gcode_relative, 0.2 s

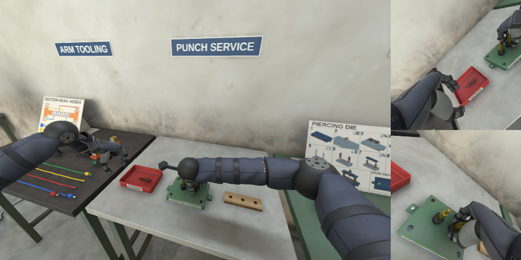R 573 37 48, -1 1 -100, 97 -22 -1, 20, tips 14 29 124, 21 64 125, 4 64 125, -13 59 122, -27 62 109. L 555 341 164, 0 0 -100, -93 38 0, 40, tips 15 -19 124, 24 -74 125, 6 -75 126, -10 -40 66, -21 -39 60. Base. Camera 141 6 548, 89 5 -46, 6 -100 0

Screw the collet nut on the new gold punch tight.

T1 G91 G1 X0.2 Y-0.5 Z-0.1 A-0.1 B-0.1 C-24.4 S4.5
T1 M100 (thumb) 0.2 1.0 0.1
T2 G91 G1 X0.8 Y-0.6 Z-0.2 A0.0 B0.0 C0.0 S39.6
